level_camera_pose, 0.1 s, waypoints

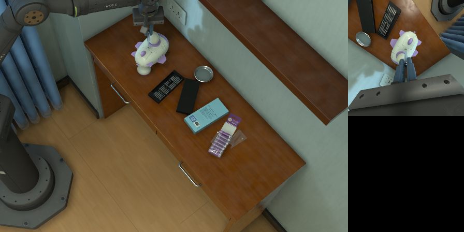R -34 1471 1092, 0 100 0, -99 0 -13, 7. Camera 1701, 4 89 45, 100 -4 0
R491868523500600500401500487007

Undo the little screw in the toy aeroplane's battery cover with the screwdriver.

R491868523500600500401500486000
